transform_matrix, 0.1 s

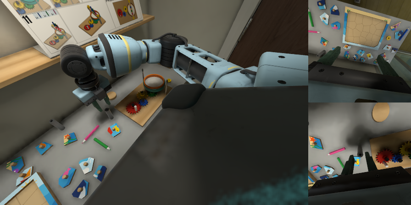R 518 -168 862, 1 -1 -100, 0 -100 1, 33. L 490 249 1004, 0 0 -100, 0 100 0, 110. Base. Head -55 52. Camera 178 -61 1241, 36 -51 -78, -82 -58 0
right matrix: 1.000 -0.001 0.007 0.518 -0.001 -1.000 -0.015 -0.168 0.007 0.015 -1.000 0.862; gripper: 0.033
left matrix: -1.000 0.000 0.001 0.490 0.000 1.000 0.000 0.249 -0.001 0.000 -1.000 1.004; gripper: 0.110
base: 0.000 0.000 0.000
head: -0.953 0.902

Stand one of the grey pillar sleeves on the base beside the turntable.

right matrix: 1.000 -0.001 0.002 0.517 -0.001 -1.000 -0.008 -0.169 0.002 0.008 -1.000 0.854
